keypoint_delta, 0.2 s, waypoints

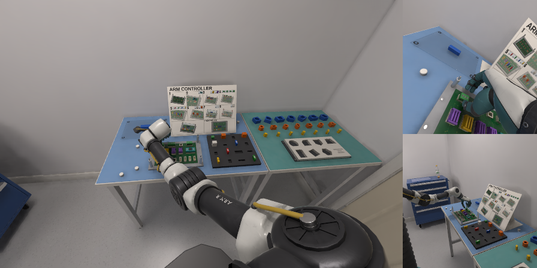R -204 628 615, -10 99 4, -10 -5 99, 26, tips 15 26 124, 24 67 125, 6 67 125, -10 40 66, -21 39 60. Base. Head -36 40. Camera 687, 2 68 74, 100 -3 0

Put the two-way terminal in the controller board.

R530480500500500496500500504t500500500i500500500m500501500r500500499l500500500 B500500500
